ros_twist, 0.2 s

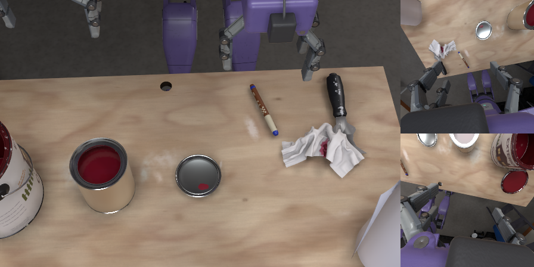R 392 -291 1153, 0 0 -100, 0 -100 0, 128. L 492 51 1160, 0 0 -100, 0 -100 0, 108. Camera 965 -70 1776, -49 2 -87, 4 100 0

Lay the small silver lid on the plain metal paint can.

right_twist: {linear: {x: 0.000, y: 0.000, z: 0.000}, angular: {x: 0.00, y: 0.00, z: 0.00}}
right_gripper: {position: 0.128}
left_twist: {linear: {x: 0.032, y: -0.062, z: -0.134}, angular: {x: 0.00, y: 0.00, z: 0.00}}
left_gripper: {position: 0.108}
